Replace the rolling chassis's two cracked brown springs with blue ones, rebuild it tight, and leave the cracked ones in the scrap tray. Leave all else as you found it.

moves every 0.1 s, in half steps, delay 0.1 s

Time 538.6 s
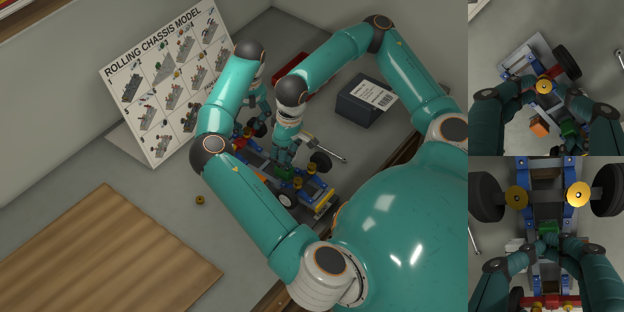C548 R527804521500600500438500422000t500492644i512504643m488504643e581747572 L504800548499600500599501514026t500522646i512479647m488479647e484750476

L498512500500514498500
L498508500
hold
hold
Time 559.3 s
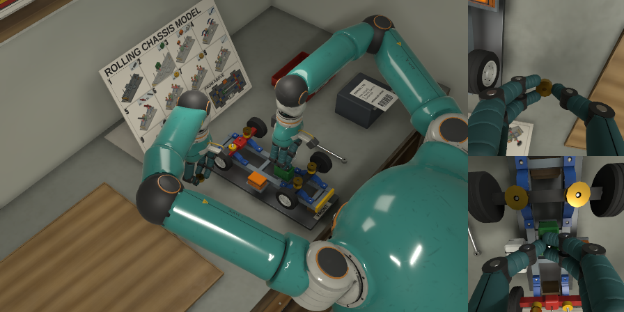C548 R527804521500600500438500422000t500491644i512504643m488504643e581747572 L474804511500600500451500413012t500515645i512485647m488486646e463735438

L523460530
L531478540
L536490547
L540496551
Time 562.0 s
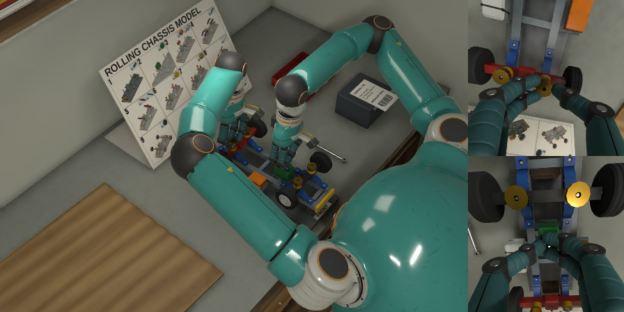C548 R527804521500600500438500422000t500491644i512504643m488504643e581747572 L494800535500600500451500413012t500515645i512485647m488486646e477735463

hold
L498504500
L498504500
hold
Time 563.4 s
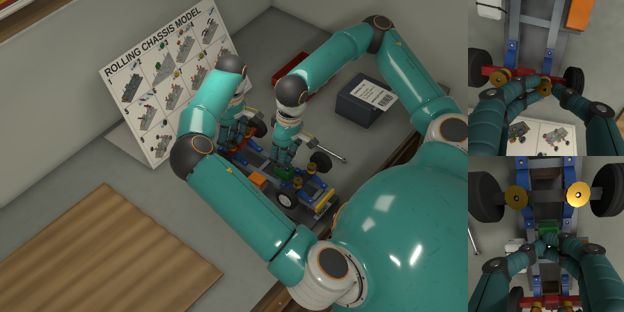C548 R527804521500600500438500422000t500491644i512504643m488504643e581747572 L494801535500600500446500416012t500515645i512485647m488486646e476736463

L498504500498582500500t500479489
L496504500498588500500
L498502500500590500500
L498502500500592500500e498508500
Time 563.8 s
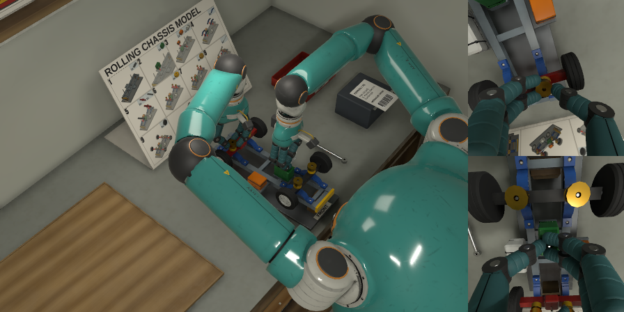C548 R527804521500600500438500422000t500491644i512504643m488504643e581747572 L494801536500600500410500456011t500515645i512485646m488487646e475739463

L498504500500590500500e498506502
L498502500500592500500
L498502500500592500500
L498502500500590500500
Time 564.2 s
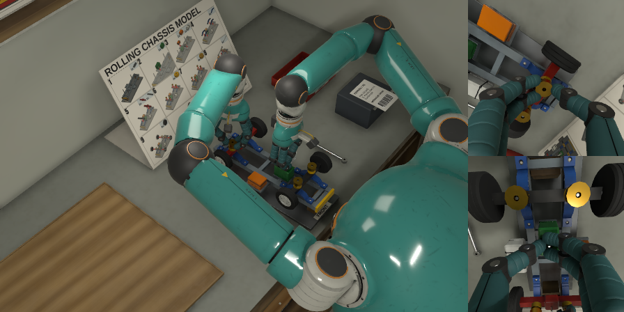C548 R527804521500600500438500422000t500491644i512504643m488504643e581747572 L494801536500600500403500523011t500515645i512485646m488487646e475741464

L498502500500590502500
L498502500500592502500
L498502500500592500500
L498504500500590500500
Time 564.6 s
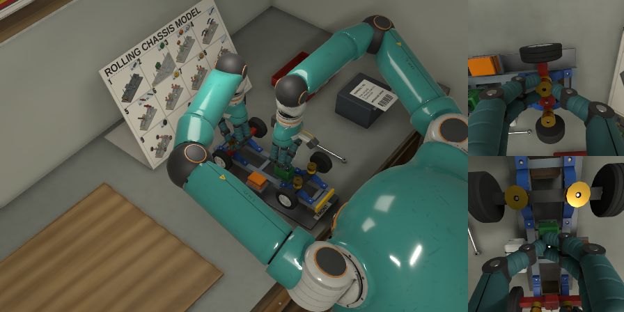C548 R527804521500600500438500422000t500491644i512504643m488504643e581747572 L494801536500600500439500579011t500515645i512486646m488487646e474744464

L498504500500590500500
L498502500500590500500
L498502500500590500500
L498502500500590500500e500502500
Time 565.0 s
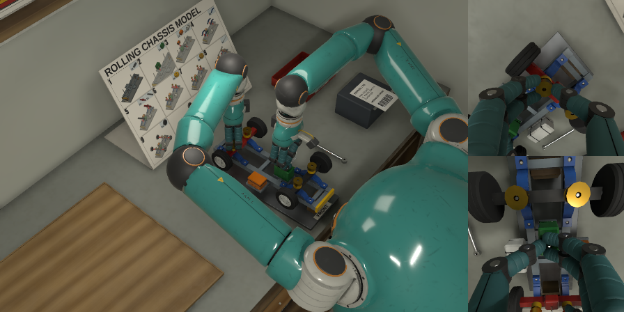C548 R527804521500600500438500422000t500491644i512504643m488504643e581747572 L494801536500600500501500600011t500515645i512486646m488487646e474746465

L498502500500590500500
L498502500500590500500
L498502500502592500500
L498502500502590500500
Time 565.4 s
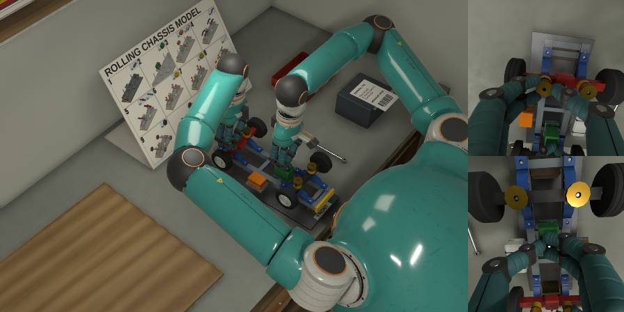C548 R527804521500600500438500422000t500491644i512504643m488504643e581747572 L495801536500600499564501577011t500515645i512486646m488487646e474747465

L498502500500590500500
L498502500500592500500
L498502500500592498500
L498502500500590498500t500479490i500520491m500515494
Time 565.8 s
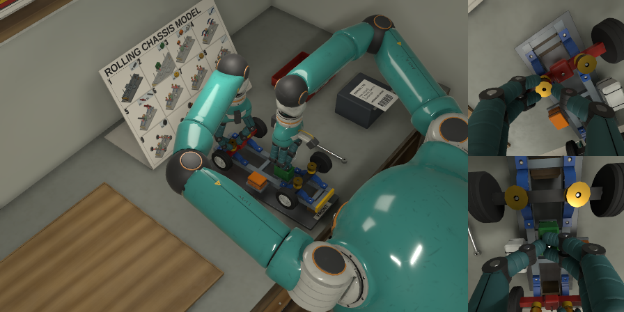C548 R527804521500600500438500422000t500491644i512504643m488504643e581747572 L495802536499600500598501520011t500515645i512485646m488487646e473749465

L498502500500590500500
L498502500500590500500
L498502500500592500500
L498502500500590498500
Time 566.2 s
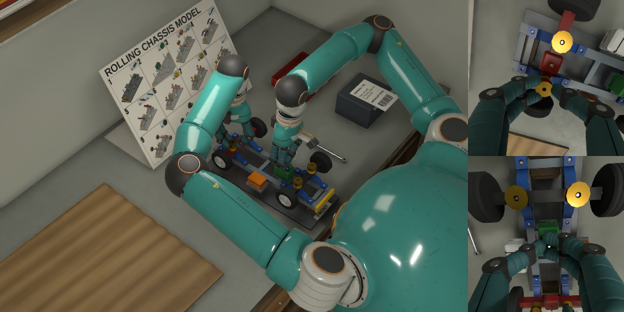C548 R527804521500600500438500422000t500491644i512504643m488504643e581747572 L495802535499600500589500454011t500515645i512486646m488487646e472751465

L498502500500592498500
L498502500500592500500e498500498
L498502500500588500500e500498498
L498502500500572500500
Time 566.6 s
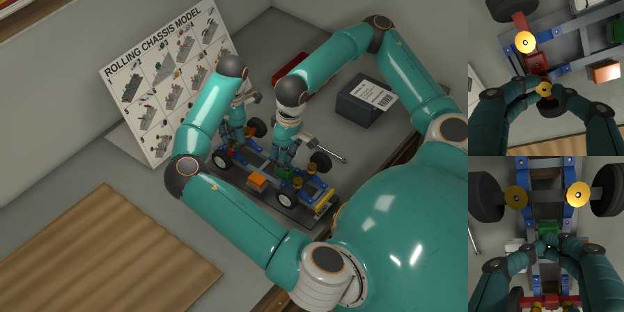C548 R527804521500600500438500422000t500491644i512504643m488503643e581747572 L494802535500600500541500409011t500515645i512486646m488487646e472752464

Rt500506498i500501501m500501501 L498502500500552500500
L498502500500528498500
hold
hold
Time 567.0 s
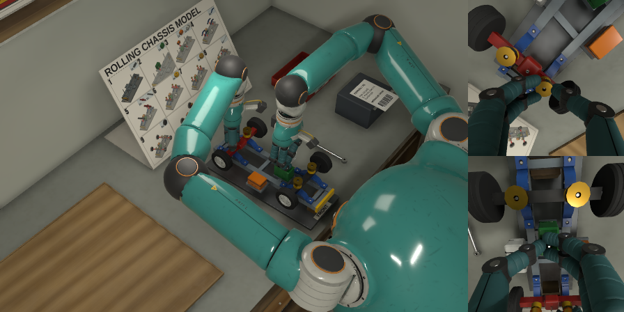C548 R527804521500600500438500422000t500491644i512504643m488503643e581747572 L494802535500600501502501400011t500515645i512486646m488487646e472753464

L500498500
L500494500
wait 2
L500494498t500484493i500515494m500511496
L500492498t500494498i500505498m500504499
L500488498500498500500t500501500i500499500m500499500
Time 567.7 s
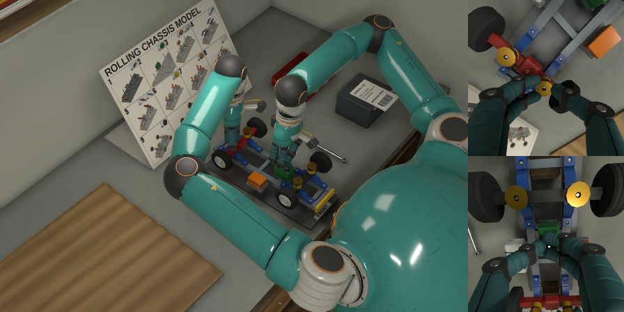C548 R527804521500600500438500422000t500491644i512504643m488503643e581747572 L494801535501600500502500400012t500515645i512485647m488486646e472753464

L500484500500490500500t500502500i500498500m500498500
L500486500500470500500t500503500i500498500m500498499
L498496500498448500500t500505500i500496500m500495500
Rt500505498 L498500500498422500500i500496500m500495500
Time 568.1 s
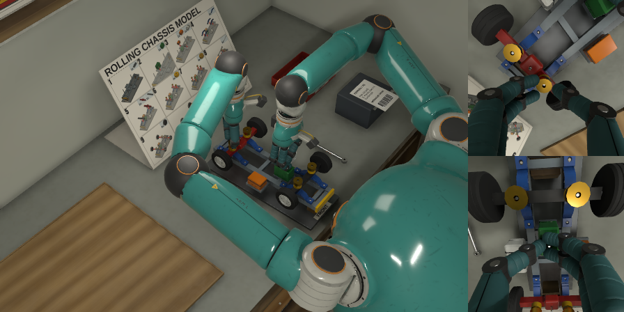C548 R527804521500600500438500422000t500491644i512504643m488503643e581747572 L494799535500600500517500401017t500517645i512483647m488484646e472751464

Ri500502501m500502501 L500500502500398500500t500503500
L500500502500388500500m500498500
L500500502500386500500
L500502502500386500500t500501500
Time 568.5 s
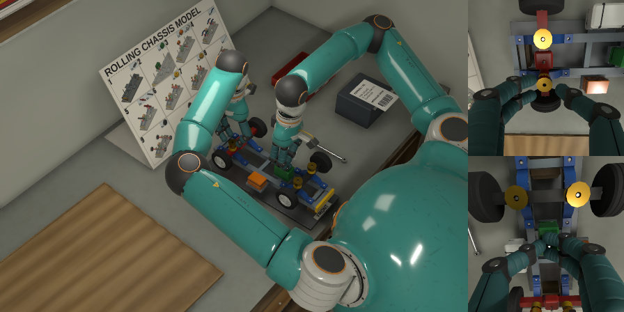C548 R527804521500600500438500422000t500491644i512504643m488504643e581747572 L495798535500600500580500439024t500521645i512480647m488480647e473750465

Rt500506498i500500501m500500501 L500502502500384500500
Rt500507498 L498502502500384500500e504484500
L498500502500386500500
L496500502500386500500
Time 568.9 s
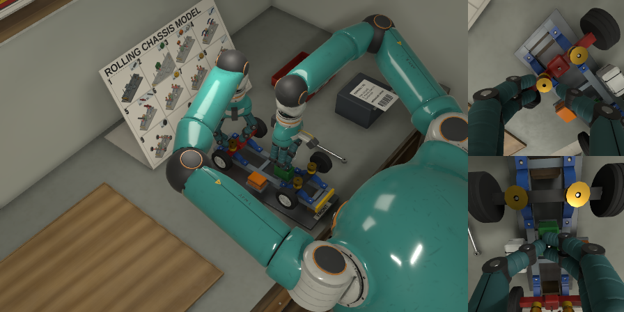C548 R527804521500600500438500422000t500491644i512503643m488503643e581747572 L495798536500600500598500520025t500522645i512479647m488480647e473748465

Rt500505498i500502501m500502501 L496502502500384500500
Rt500503499i500503502m500503502 L496500502500386500500
Rt500502500i500504502m500504502 L496500502500386500500
Rt500501500 L496502502500386500500
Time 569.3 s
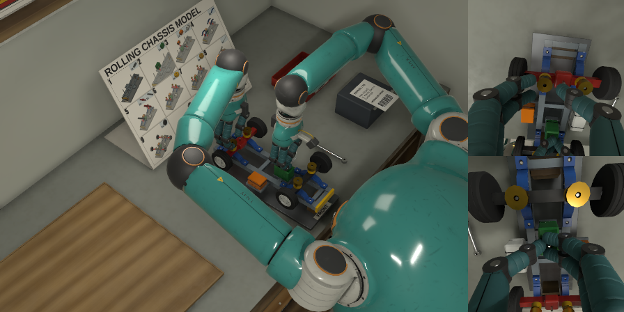C548 R527804521500600500438500422000t500491644i512503643m488503643e581747572 L494798536500600500549500587025t500522645i512479647m488480647e474746465

Ri500505502m500505502 L496500502500386500500
Rt500500501 L496500500500384500500e504482498
L496502498500386500500
L498502498500386500500
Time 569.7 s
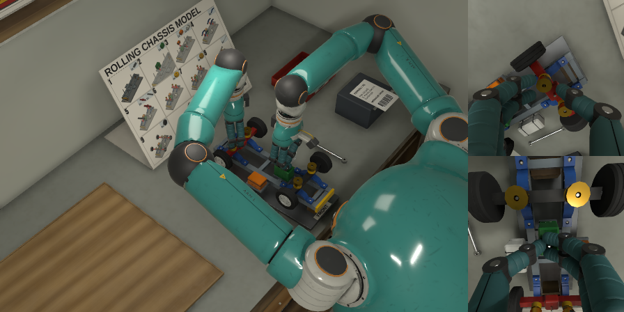C548 R527804521500600500438500422000t500491644i512504643m488504643e581747572 L494798536500600500466500594025t500522645i512479647m488480647e475743464

L496500498500386500500
L496500498500384500500
L496502498500386500500
L498506498500386500500
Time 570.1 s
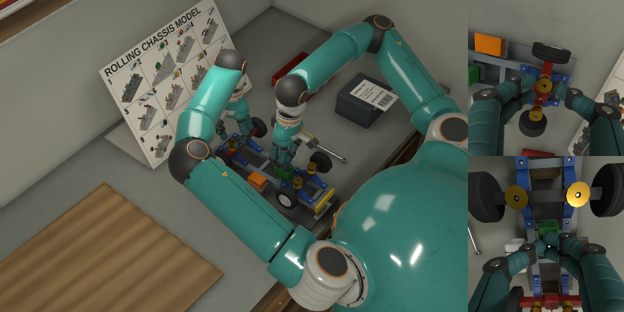C548 R527804521500600500438500422000t500491644i512504643m488504643e581747572 L494799536500600500407500536025t500522645i512479647m488480647e475740464

L498508498500388500500
L498506498500408500500e506484498
L498506498500434500500
L500508500500466498500
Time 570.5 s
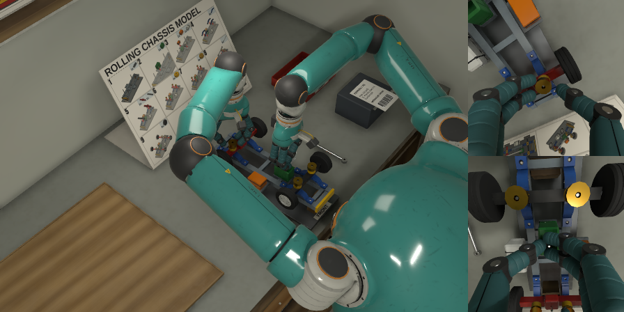C548 R527804521500600500438500422000t500491644i512504643m488504643e581747572 L493800536500600500407500464025t500522645i512479647m488480647e476737463

L498512500
L498510500500498500500
hold
hold
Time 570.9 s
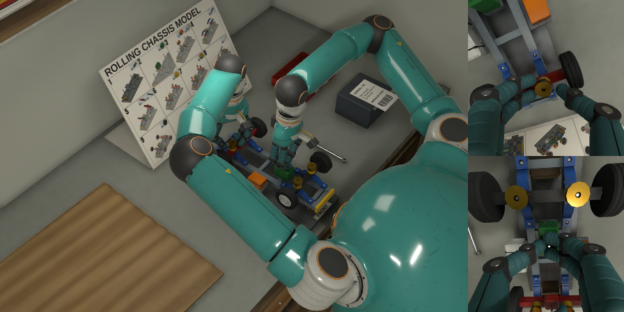C548 R527804521500600500438500422000t500491644i512504643m488504643e581747572 L494801535500600500411500455025t500522645i512479647m488480647e476737463

hold
Lt500496501i500505500m500505500
hold
Lt500496500i500505500m500505500
Lt500494500i500506500m500502500
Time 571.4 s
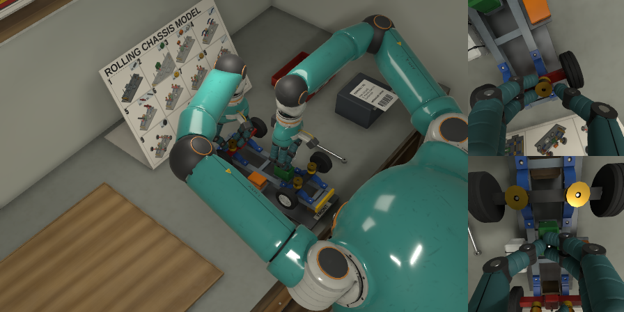C548 R527804521500600500438500422000t500491644i512504643m488504643e581747572 L494801536500600500411500455019t500519646i512483647m488483647e476737463

Lt500494500i500501500m500500499
L498502500t500499499i500502499m500502499
Lt500490495i500509496m500510497
Lt500481490i500518492m500518493
Lt500474486i500523490m500522491
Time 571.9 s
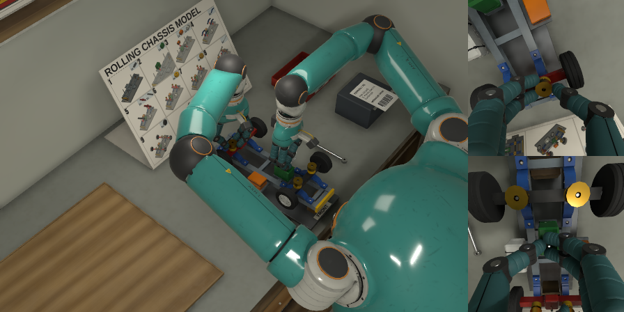C548 R527804521500600500438500422000t500491644i512504643m488504644e581747572 L494801536500600500411500455015t500516645i512484647m488484646e476737463

Lt500477488i500520492m500519492
L498500500t500482492i500515494m500513495
hold
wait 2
L498500500500522500500
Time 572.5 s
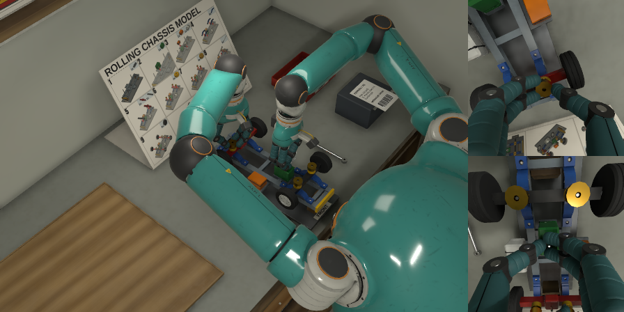C548 R527804521500600500438500422000t500491644i512504643m488504644e581747572 L494802536500600500411500455012t500515645i512485646m488486646e476737463

L498500500500548500500
L498500500500574500500
L498500502500594500500
L498502502500604500500
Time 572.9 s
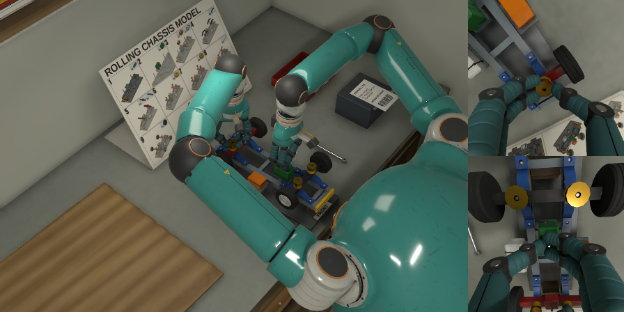C548 R527804521500600500438500422000t500491644i512504643m488504644e581747572 L494802536500600500401500486012t500515645i512486646m488486646e475739463

L498500502500608500500
L498500500500606500500t500480490i500517493m500515494
L498502500500606500500t500477488i500519492m500517493
L498500500500606500500t500475487i500521491m500519492
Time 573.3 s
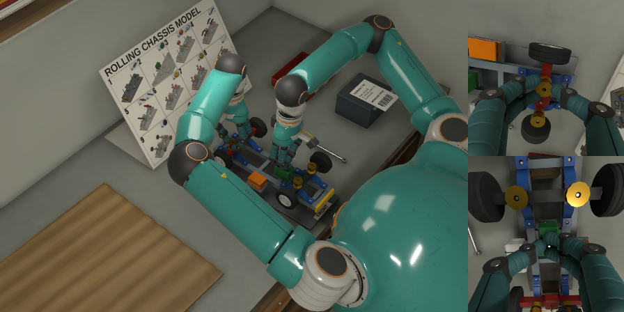C548 R527804521500600500438500422000t500491644i512505643m488504644e581747572 L494802536500600500420500560012t500515645i512486646m488486646e474743464

L500500500500608500500e500506504
L500500500500608500500
L498502500500608500500
L498500500500606500500
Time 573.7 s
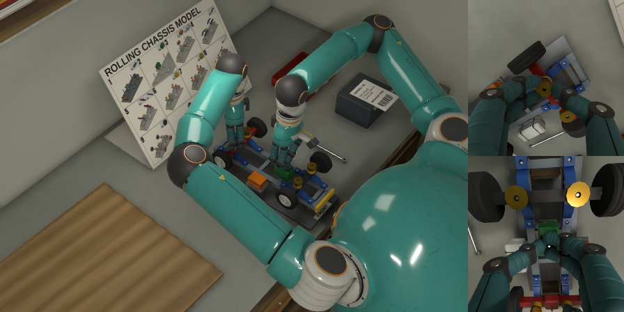C548 R527804521500600500438500422000t500491644i512505643m488505644e581747572 L494802536500600500487500599011t500515645i512486646m488487646e474745464

L498500500500606500500
L498500500502606500500
L500500500502606500500
L498500500500604500500
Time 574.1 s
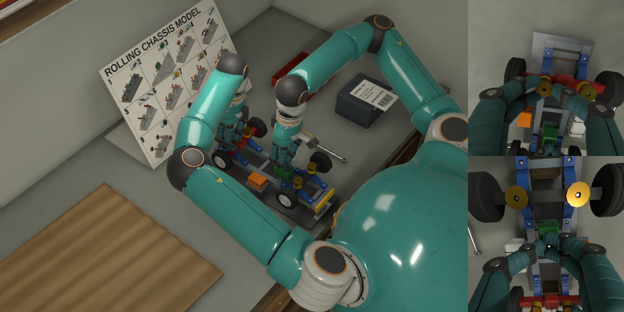C548 R527804521500600500438500422000t500491644i512505643m488505644e581747572 L495802536500600500562500578011t500515645i512486646m488487646e473747465

L498500500500606500500
L498500498500608500500t500477488i500519492m500516493
L498500498500608500500t500475487i500521491m500518492
L498500498500606500500t500477488i500519492m500516493e498502498
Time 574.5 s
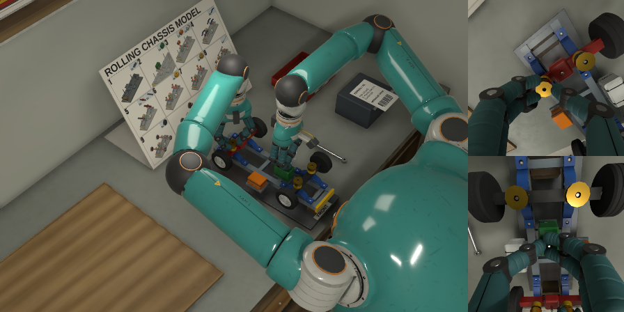C548 R527804521500600500438500422000t500491644i512505643m488505644e581747572 L495802536500600500599500511011t500515645i512486646m488487646e473750465

L498500500500606498500t500476487i500520491m500517492e498502498
L496500500500606498500t500475487i500521491m500518492e498506498
L496500500500606500500e498508500
L498502500500606500500i500521490e498506500
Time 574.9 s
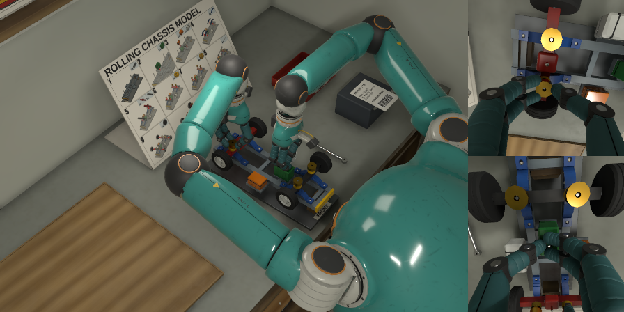C548 R527804521500600500438500422000t500491644i512505643m488505644e581747572 L495802535500600500577500437011t500515645i512486646m488487646e472751464

L496500500500602500500
L496500500500584500500
L496502500500562500500t500477488i500519491m500516493
L498502500500532500500t500480490i500517492m500514494
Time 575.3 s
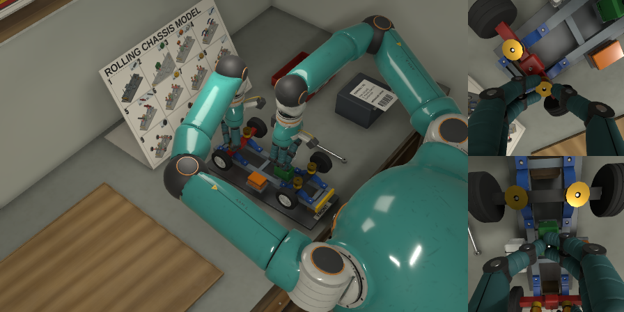C548 R527804520500600500438500422000t500491644i512505644m488505644e581747572 L494802535500600500516500401011t500515645i512486646m488487646e472752464

Lt500482492i500515494m500512496
L498500500498502500500
hold
hold
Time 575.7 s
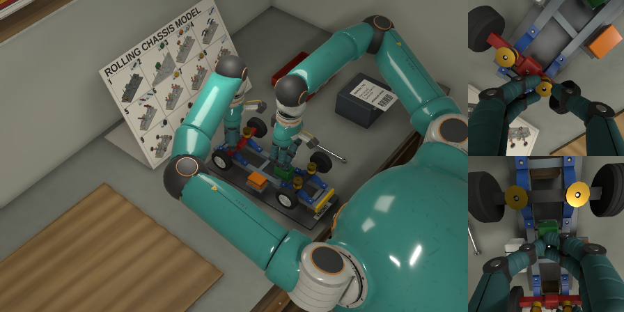C548 R527804520500600500438500422000t500491644i512505644m488505644e581747572 L494802535500600500501500400012t500515645i512485646m488486646e472753464

Lt500487494i500512495m500509496
L498498500t500495498i500504499m500503499
L498492500500496500500t500501500i500499500m500499500
L498486500500488500500t500502500i500498500m500498500
L500484500500470500500t500503500i500497500m500497500
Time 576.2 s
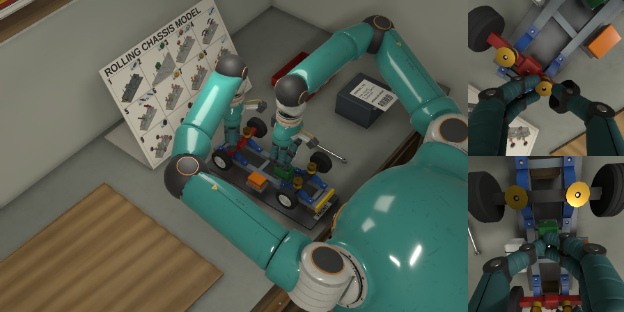C548 R527804521500600500438500422000t500491644i512505644m488505644e581747572 L494801535500600500502500400014t500516645i512484647m488485647e472752465

L500488500500450498500t500504500i500496500m500496500
L500496500500422498500m500496500
L500500502500398500500t500503500m500497500
L502500502500388500500
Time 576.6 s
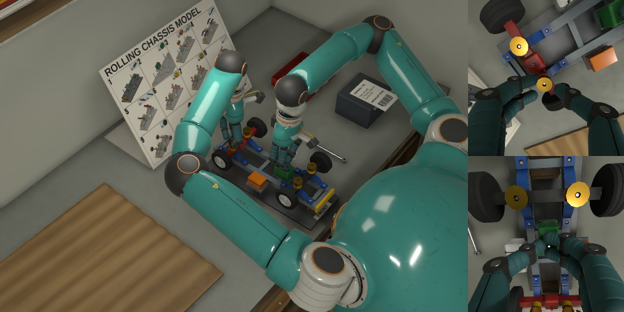C548 R527804520500600500438500422000t500491644i512505644m488505644e581747572 L494798535500600500539500408022t500520645i512480647m488481647e472750464

L502500502500386500500
L500500504500386500500e504484498
L498502504500386500500
L498502502500386500500
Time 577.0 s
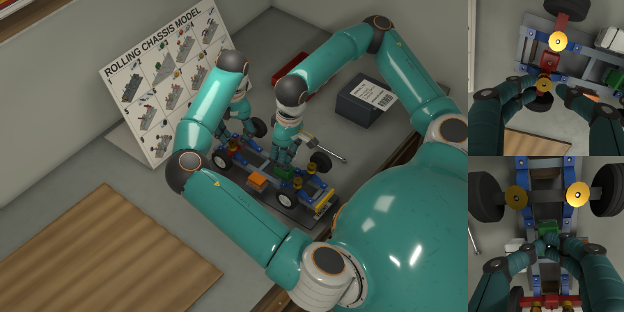C548 R527804520500600500438500422000t500491644i512505644m488505644e581747572 L495798536500600500595500468025t500521645i512479647m488480647e473748465

L498502502500384500500
L498500504500384500500
L498500504500386500500
L496502502500386500500
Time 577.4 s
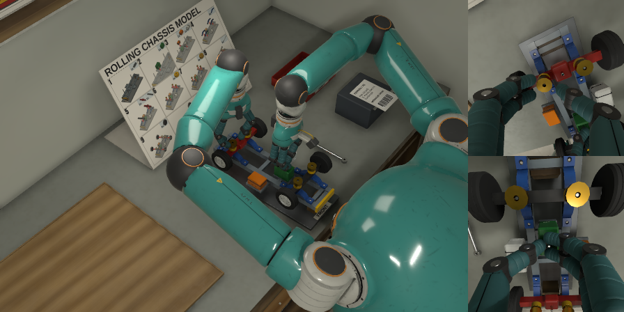C548 R527804520500600500438500422000t500491644i512505644m488505644e581747572 L495798536500600500586500550025t500521645i512479647m488480647e474746465

L496502502500386500500
L496500500500386500500
L496500500500386500500e504484498
L494500500500384500500e504482496
